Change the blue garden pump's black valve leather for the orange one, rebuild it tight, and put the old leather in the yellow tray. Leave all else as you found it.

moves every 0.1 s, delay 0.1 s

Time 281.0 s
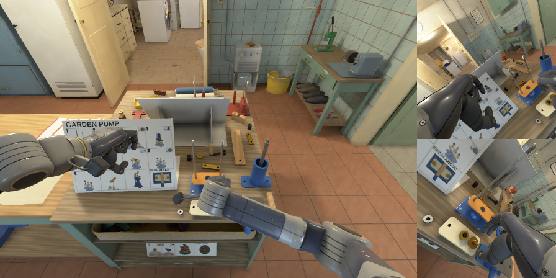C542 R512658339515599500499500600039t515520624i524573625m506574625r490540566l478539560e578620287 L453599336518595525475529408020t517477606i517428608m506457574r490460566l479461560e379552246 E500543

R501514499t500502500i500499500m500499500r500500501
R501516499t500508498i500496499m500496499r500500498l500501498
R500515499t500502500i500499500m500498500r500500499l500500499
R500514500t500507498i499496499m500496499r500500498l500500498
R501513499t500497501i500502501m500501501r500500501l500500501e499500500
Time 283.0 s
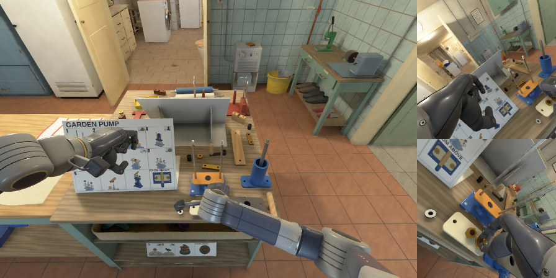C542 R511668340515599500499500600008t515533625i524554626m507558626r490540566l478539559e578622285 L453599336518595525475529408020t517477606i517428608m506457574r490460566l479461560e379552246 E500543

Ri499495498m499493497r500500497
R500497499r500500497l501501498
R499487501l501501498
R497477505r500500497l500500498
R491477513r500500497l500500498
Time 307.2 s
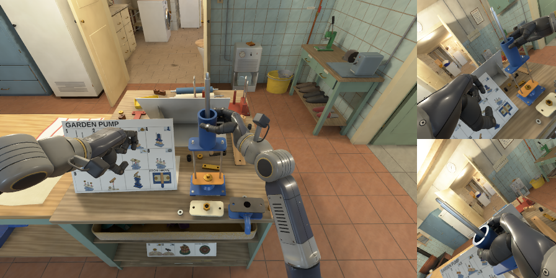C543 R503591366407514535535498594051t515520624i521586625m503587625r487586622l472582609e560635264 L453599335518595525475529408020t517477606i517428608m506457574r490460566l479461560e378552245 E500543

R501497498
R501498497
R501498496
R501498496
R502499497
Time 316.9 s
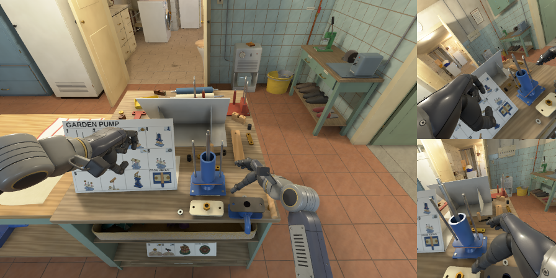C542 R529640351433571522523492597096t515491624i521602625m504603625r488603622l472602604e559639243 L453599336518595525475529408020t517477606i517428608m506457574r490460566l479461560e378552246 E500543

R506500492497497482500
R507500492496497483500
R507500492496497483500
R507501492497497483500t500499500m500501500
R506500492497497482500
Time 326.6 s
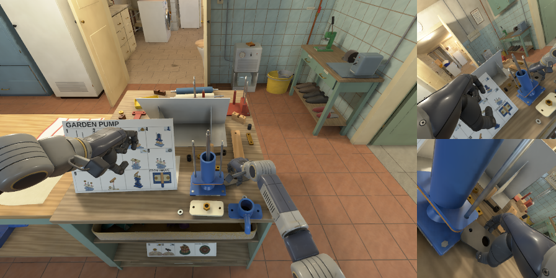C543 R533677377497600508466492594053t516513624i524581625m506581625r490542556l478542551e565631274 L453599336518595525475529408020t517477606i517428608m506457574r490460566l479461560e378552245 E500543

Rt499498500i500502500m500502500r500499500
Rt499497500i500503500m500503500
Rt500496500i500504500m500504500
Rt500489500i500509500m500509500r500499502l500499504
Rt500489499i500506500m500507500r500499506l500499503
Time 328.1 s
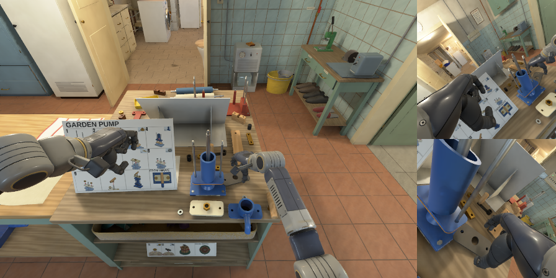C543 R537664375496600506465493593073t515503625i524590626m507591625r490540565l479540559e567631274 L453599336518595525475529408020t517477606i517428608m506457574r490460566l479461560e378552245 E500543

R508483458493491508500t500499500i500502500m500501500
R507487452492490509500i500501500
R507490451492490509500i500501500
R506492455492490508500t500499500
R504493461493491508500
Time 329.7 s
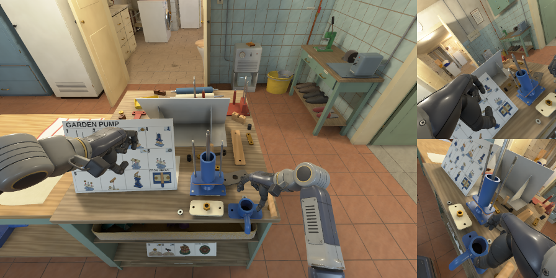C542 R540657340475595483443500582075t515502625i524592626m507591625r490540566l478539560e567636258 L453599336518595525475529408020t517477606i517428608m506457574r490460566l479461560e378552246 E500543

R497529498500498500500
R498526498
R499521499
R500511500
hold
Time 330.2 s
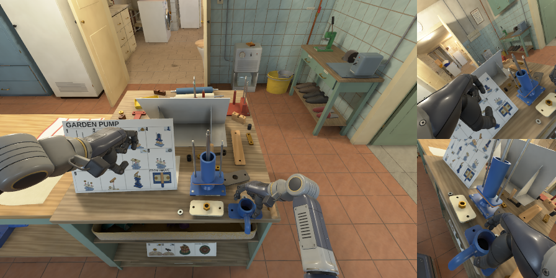C542 R539671340475595482441500581075t515502625i524592626m507591625r490540566l478539560e565637254 L453599336518595525475529408020t517477606i517428608m506457574r490460566l479461560e378552246 E500543

hold
Rt500504500i500497500m500496500
Ri500496500m500495500
Rt500504500
R500500499t500504500i500496500m500495500
Rt500504500i500496500m500495500
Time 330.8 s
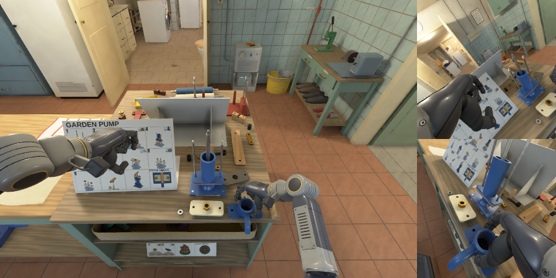C542 R539671340475595482442500581067t515505625i524588626m507587625r490540566l478539560e565637254 L453599336518595525475529408020t517477606i517428608m506457574r490460566l479461560e378552246 E500543

Rt500504500i500496500m500495500
Rt500504500i500496500m500495500
Rt500504500i500496500m500495500
Rt500504500i500496500m500495500
Rt500499500i500495500m500499500
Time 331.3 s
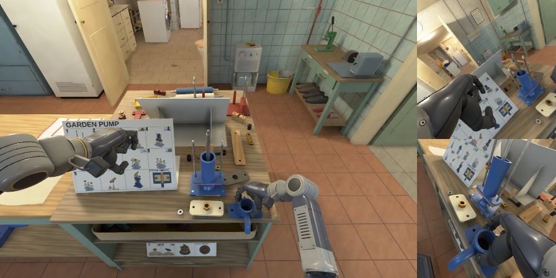C542 R539671340475595482442500581056t515510625i524582626m507580626r490540566l478539560e565637254 L453599336518595525475529408020t517477606i517428608m506457574r490460566l479461560e378552246 E500543

Ri500495500
Ri500495500
Ri500498500
Rt501519498i499491499m499491498r500500499l501501499
Rt502537492i498482496m499482495r500500497l501500497
Rt504550484i498475493m499476491
Rt504548484r500500497l501500497
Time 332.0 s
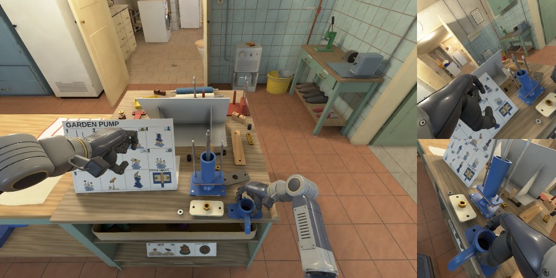C542 R539671340475595482442500581050t515512624i524576626m506578625r490540564l479539558e565637254 L453599336518595525475529408020t517477606i517428608m506457574r490460566l479461560e378552246 E500543

Rt504550483i497473493m499474491r500500497l501500497
Ri497473492
R501497499t504549482r500500497l500500498
R501486499500499500500r500500497l500500498
R500471500
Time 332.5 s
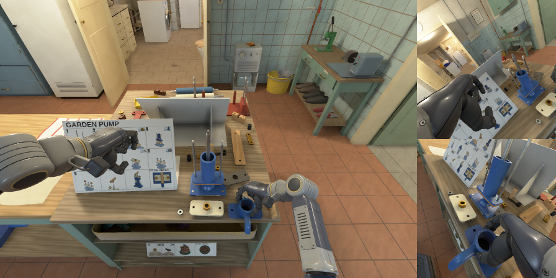C543 R539670340475595482441501581049t515512625i524575625m505578625r490540560l479539554e565637254 L453599336518595525475529408020t517477606i517428608m506457574r490460566l479461560e378552246 E500543

R499455501501499500500r500501497l500501498
R498444500500499500500e512494520
R497440502e515491527
R497441503
R497442502t506550482m501474491r499501499l500501499
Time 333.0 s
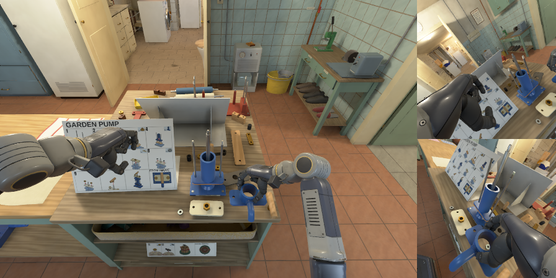C542 R538648340476595482440500580049t514512624i525575625m505578625r490541557l479540552e569635262 L453599336518595525475529408020t517477606i517428608m506457574r490460566l479461560e378552246 E500543

R497444501
R498445502
R498444504r500502499l500501500
R498443505
R497443505e519466537
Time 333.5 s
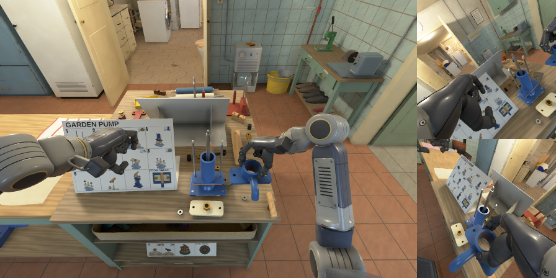C543 R536615343476595482440500580049t514512625i525575625m507578625r490542556l478542551e575625281 L453599336518595525475529408020t517477606i517428608m506457574r490460566l479461560e378552245 E500543

R497446505e529461532
R498452504e530460525
R499463503t507550482e524466518
R501474502e517475511
R501486501e509487505
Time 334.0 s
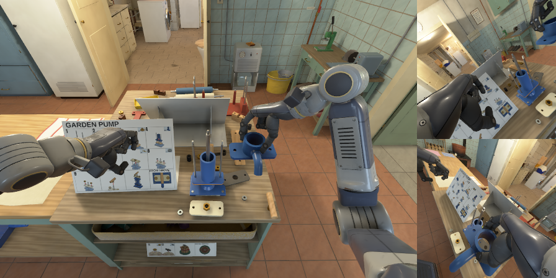C543 R534591345476595482440500580049t514512625i525575625m507578625r490543556l478542551e587606296 L453599336518595525475529408020t517477606i517428608m506457574r490460566l479461560e378552245 E500543

Re503496501
R500498499
Rt508550481i495474492
R499497500
R491497505e501494504
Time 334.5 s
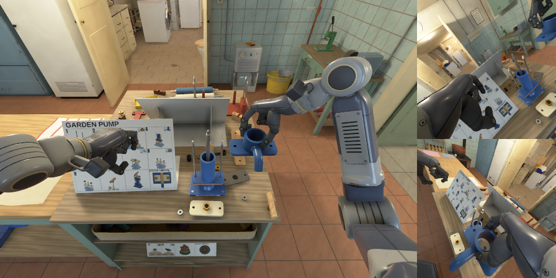C543 R534589346476595482440500580049t515512625i524575625m507578625r490543556l478542551e589603297 L453599336518595525475529408020t517477606i517428608m506457574r490460566l479461560e378552245 E500543

R481497511499500500500e501488508
R471497518e492484514
R464496524499501500500e483484518
R461497526e477484519
R462498526499501500500e475484518
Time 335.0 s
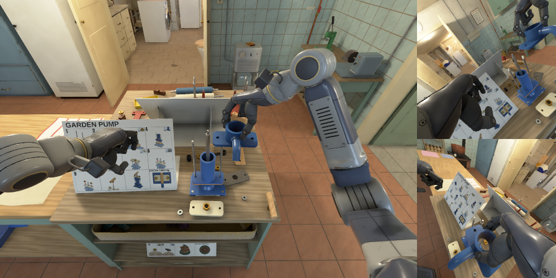C543 R520589355475595480441501580049t517512625i523575625m506577625r490543556l478542551e585596303 L453599336518595525475529408020t517477606i517428608m506457574r490460566l479461560e378552245 E500543

R465498524t504550482m499475492e475485515
R469499522500502501500e477486513
R478506517
R488513510500500500500e486505501
R496518504500500500500t503550481
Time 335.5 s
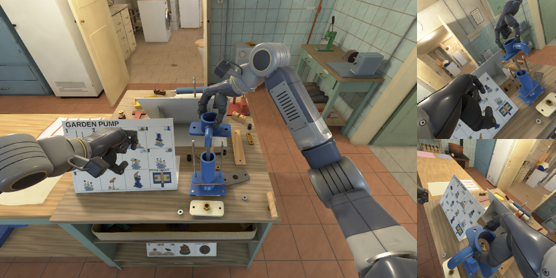C543 R504591367475595479442502581049t517512625i523575625m505577625r490543556l478542551e574590310 L453599336518595525475529408020t517477606i517428608m506457574r490460566l479461560e379552245 E500543

R500520500
R502518498
R502514497t503550482
R501507498
hold
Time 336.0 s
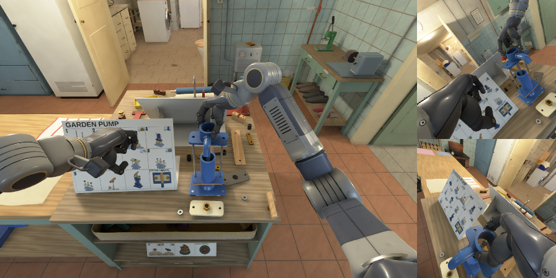C543 R503602368475595479442503581049t516512625i523575625m505577625r490543556l478542551e572597307 L453599335518595525475529408020t517477606i517428608m506457574r490460566l479461560e378552245 E500543

R501498498
hold
Rt502550482m501475491
R501498499500499500500
R501498499501498500500
R500498499501497500500
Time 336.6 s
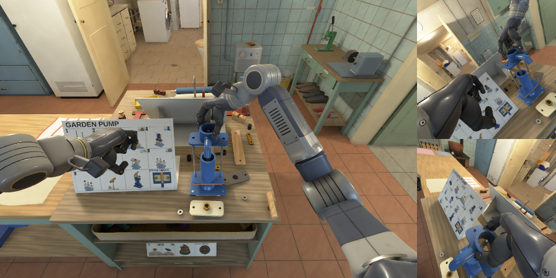C543 R503602368475595479441502581049t514512624i523575625m506578625r490543556l478542551e572597307 L453599336518595525475529408020t517477606i517428608m506457574r490460566l479461560e378552245 E500543

R500498498501497500500
R500498498502497501500
hold
R501498499500499500500t508549482
hold
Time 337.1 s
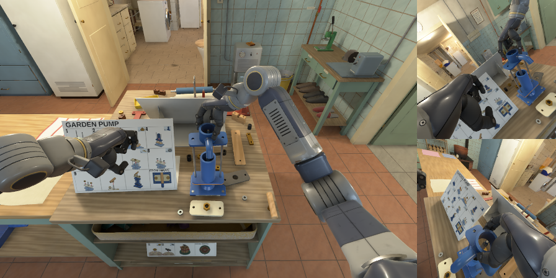C543 R503602368475595481438500578049t512513624i523575625m506578625r490543556l478542551e572598307 L453599336518595525475529408020t517477606i517428608m506457574r490460566l479461560e379552245 E500543

hold
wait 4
R502497498
hold
hold
R501498498
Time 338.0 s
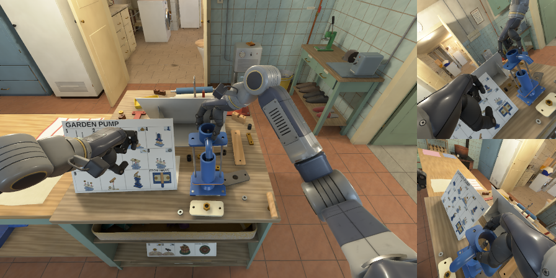C543 R503602368476595481437500578049t513512624i523575625m506578625r490543556l478542551e572597307 L453599336518595525475529408020t517477606i517428608m506457574r490460566l479461560e378552245 E500543

hold
R500499498500501500500t508550482
R500499499500502500500
R501500499
R501499499
hold
R501498498
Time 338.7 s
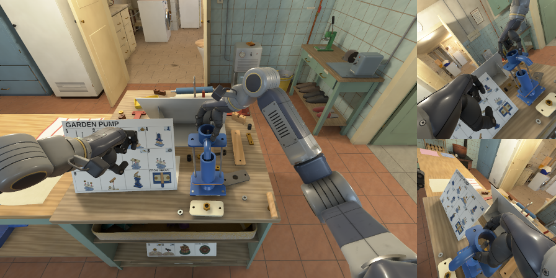C543 R502603368475595481439500579049t515512625i523575625m506578625r490543556l478542551e572598307 L453599336518595525475529408020t517477606i517428608m506457574r490460566l479461560e379552245 E500543

hold
R501499497
R502499498
R504500498
R504500499
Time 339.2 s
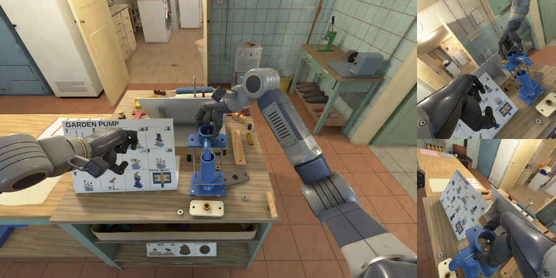C543 R502604367475595481439500579049t516512625i523575625m506578625r490543556l478542551e572599306 L453599336518595525475529408020t517477606i517428608m506457574r490460566l479461560e379552245 E500543

R503501499
R502502500
R502502501
R501503501
hold
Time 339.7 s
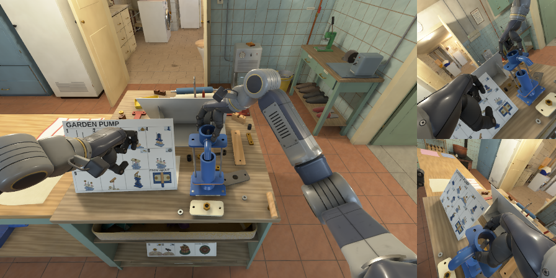C542 R503604368475595481438500579049t517512625i523575625m507577625r490543556l478542551e572599307 L453599336518595526475530408020t517477606i517428608m506457574r490460566l479461560e379552246 E500543

R501501499t502550482
hold
hold
R502500499
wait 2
R502498499499500501500
R502495499498500503500
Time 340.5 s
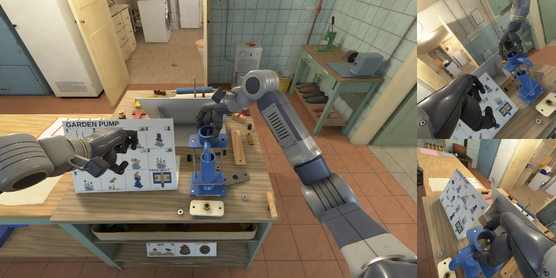C543 R503605368476595481439500579049t517512625i523575625m507577625r490543556l478542551e572599306 L453599336518595525475529408020t517477606i517428608m506457574r490460566l479461560e379552245 E500543

R502494500498499504500
R502493500498499503500
R502492498498499503500
R501492497498499503500
R502494498
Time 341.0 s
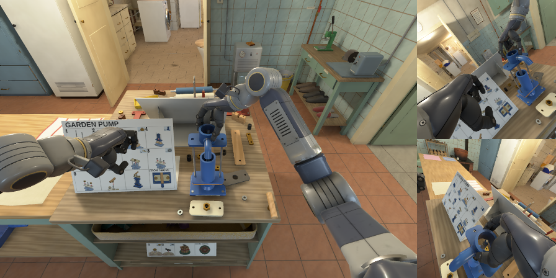C543 R503603368471593477438500578049t515512624i523575625m507577625r490543556l478542551e571599306 L453599336518595525475529408020t517477606i517428608m506457574r490460566l479461560e378552245 E500543

R501496499499500501500
hold
hold
R501497498501501499500
R501497497501502498500
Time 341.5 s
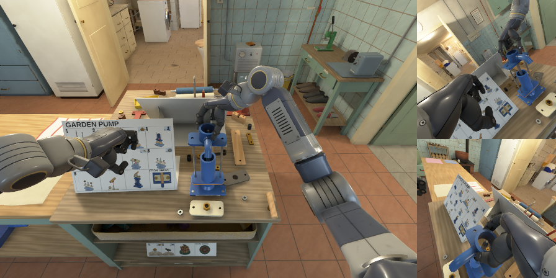C543 R503602368470592476438500578049t515512624i523575625m507577625r490543556l478542551e571598306 L453599336518595525475529408020t517477606i517428608m506457574r490460566l479461560e378552245 E500543

R501498497501502498500
R501499498501502498500
R501499499501502497500
R501498499501502498500
hold
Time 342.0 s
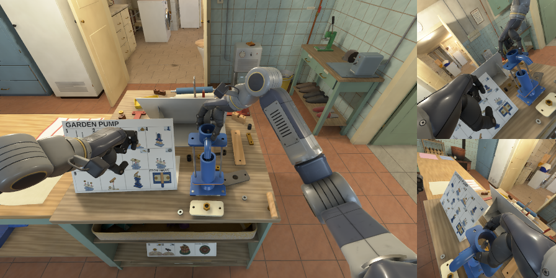C543 R503603368473594479440500580049t515512624i523575625m507577625r490543556l478542551e572599306 L453599336518595525475529408020t517477606i517428608m506457574r490460566l479461560e378552245 E500543

hold
R501498498499499499500
R501499498
R501499499500499499500
R500499500
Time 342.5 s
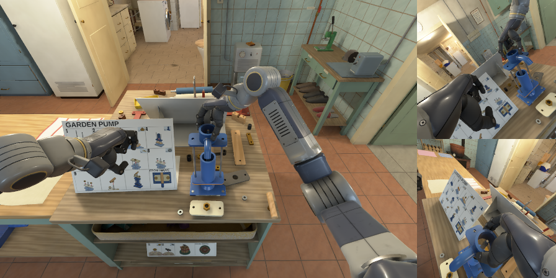C543 R503603368474594479441501580049t515512624i523575625m507577625r490543556l478542551e571598307 L453599336518595525475529408020t517477606i517428608m506457574r490460566l479461560e378552245 E500543

hold
R500498499
R500499498
R500499497
R501498496i498475493m499475492
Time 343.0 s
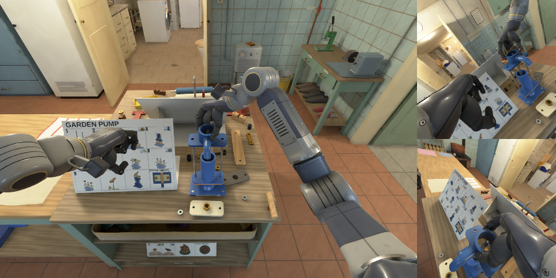C543 R502604368475595479440501580049t514512624i523575625m507577625r490543556l478542551e571598307 L453599336518595525475529408020t517477606i517428608m506457574r490460566l479461560e378552245 E500543

R501499497
R502500498
hold
R503500498
R504501498
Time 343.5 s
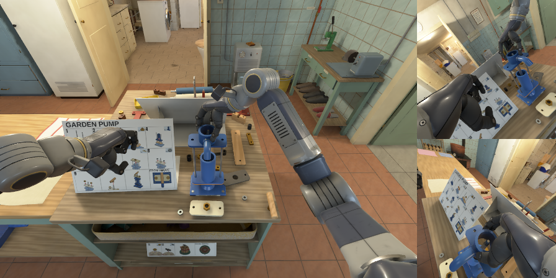C543 R502604368474595480440501580049t515512624i524575625m506578625r490543556l478542551e571599306 L453599336518595525475529408020t517477606i517428608m506457574r490460566l479461560e379552245 E500543

R504501500
R503499500
R501498500
hold
R500498500
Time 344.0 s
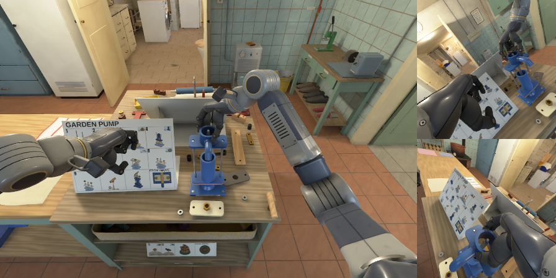C543 R503605368475595479440502580049t514512624i524575625m506578626r490543556l478542551e572599306 L453599336518595525475529408020t517477606i517428608m506457574r490460566l479461560e379552245 E500543

hold
R500498498
R500498497
hold
hold
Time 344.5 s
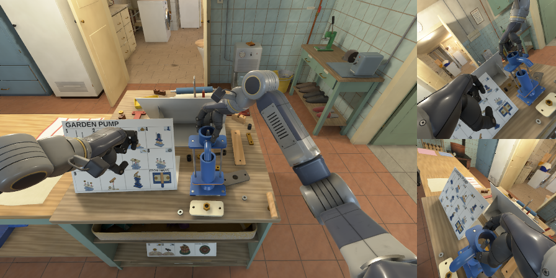C543 R502605368475595479440501580049t514512624i524575625m506578626r490543556l478542551e571599306 L453599336518595525475529408020t517477606i517428608m506457574r490460566l479461560e378552245 E500543

hold
R501502498500501500500
R501506497501502500500
R501504497t507550481
R501500498
R500499498
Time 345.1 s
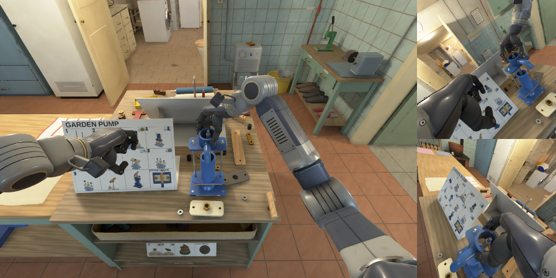C543 R502608368474595481442500581049t514513624i524575625m506578626r490543556l478542551e571601305 L453599336518595525475529408020t517477606i517428608m506457574r490460566l479461560e378552245 E500543

R500499497
R501499497
hold
R502498497
R503498497
